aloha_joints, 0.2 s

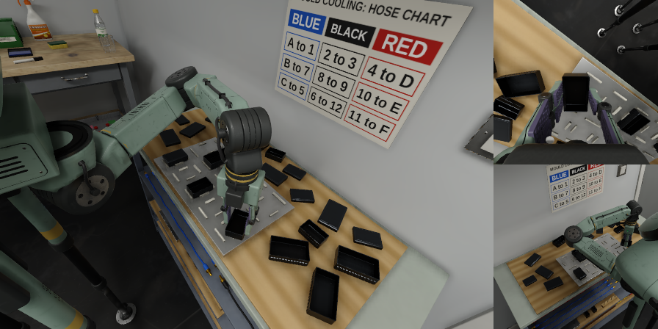R joints -26 102 68 128 -113 -99 39, 487 -227 946, 0 -1 -100, -57 82 -1, 42. Torso joints 613. Base. Camera 280 -469 1392, 51 57 -65, 78 -62 7
[-0.450, 1.784, 1.185, 2.231, -1.973, -1.726, 0.679, 0.35, 0.613, 0.000, 0.000, 0.000]

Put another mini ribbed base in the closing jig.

[-0.600, 1.772, 1.147, 2.305, -2.005, -1.729, 1.020, 0.27, 0.613, 0.000, 0.000, 0.000]
